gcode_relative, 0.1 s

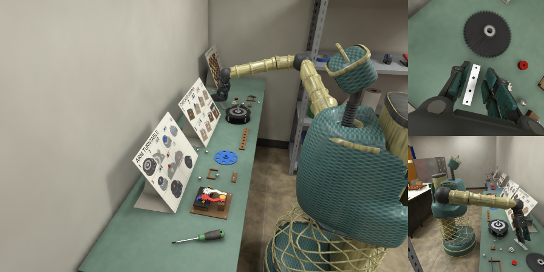R 766 -686 69, 22 -36 -91, -86 -51 0, 36. Base. Camera 286 1078 885, 28 -80 -53, -95 -32 -2

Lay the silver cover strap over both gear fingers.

G91 G1 X-0.5 Y0.7 Z-4.4
